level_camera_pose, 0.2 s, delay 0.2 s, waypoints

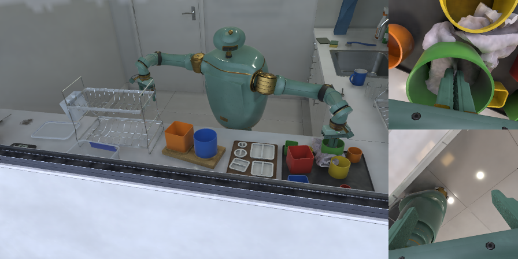R -347 863 1620, 0 100 0, -71 0 70, 110. L 589 923 1100, 0 100 0, -100 0 -1, 3. Base. Camera 994, -4 57 82, 100 7 0
R413716655500600500429500570110 L647731525500600500400500499003 B500500500

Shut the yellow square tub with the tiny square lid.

L647732525500600499400500499002
